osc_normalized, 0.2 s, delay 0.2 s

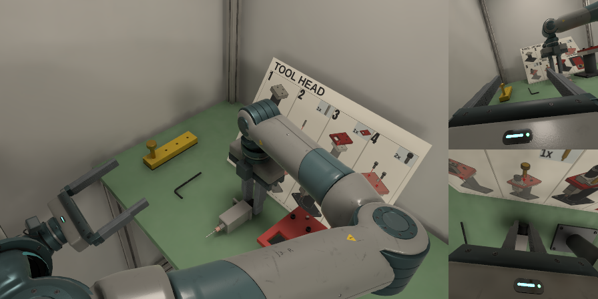R 596 -143 24, 0 0 -100, -23 -97 0, 25. L 422 87 98, 93 -28 23, -27 -96 -10, 128. Base. Camera 58 -461 788, 58 44 -69, 60 -80 0

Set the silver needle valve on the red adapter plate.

[-0.070, -0.084, 0.210, -0.001, -0.005, -0.504, 1.00, 0.000, 0.002, 0.000, 0.000, 0.000, 0.000, -1.00, 0.000, 0.000, 0.000]
